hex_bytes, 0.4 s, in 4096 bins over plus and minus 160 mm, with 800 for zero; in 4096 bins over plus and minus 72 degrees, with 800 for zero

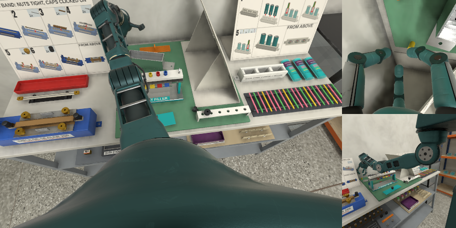R -242 490 669, -26 90 36, -52 18 -83, 35, tips 0 -26 152, 22 13 153, -22 13 152. Base. Head -7 62. Camera 574, 0 88 47, 100 0 0

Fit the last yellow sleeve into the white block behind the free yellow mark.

8708C190B7F67FC7DEC3E800800800800800800800800800800800800800800
